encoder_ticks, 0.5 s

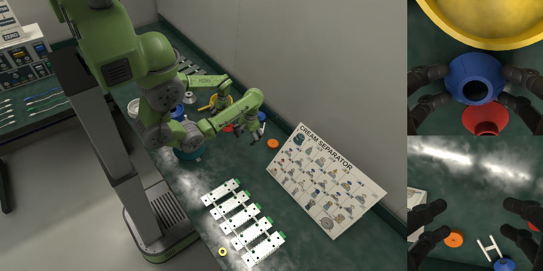R joints 3 -19 53 70 131 133 23, 457 -216 943, 0 0 -100, -26 96 0, 64, tips 19 -40 141, 18 40 141, -18 39 141, -18 -40 141. L joints -15 15 26 35 154 89 -38, 532 78 795, 0 0 -100, 90 -45 0, 56, tips 19 36 136, 18 -36 137, -18 -36 137, -18 36 137. Torso joints 841. Base. Camera -136 -773 1919, 34 54 -77, 83 -55 -2
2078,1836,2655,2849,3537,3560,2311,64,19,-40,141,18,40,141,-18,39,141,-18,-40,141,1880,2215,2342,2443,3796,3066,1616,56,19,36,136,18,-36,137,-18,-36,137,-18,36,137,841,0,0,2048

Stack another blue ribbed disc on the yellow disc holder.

2078,1836,2655,2849,3537,3560,2311,64,19,-40,141,18,40,141,-18,39,141,-18,-40,141,1875,2133,2444,2507,3749,3177,1586,41,19,30,135,18,-27,135,-18,-27,135,-18,27,135,841,0,0,2048
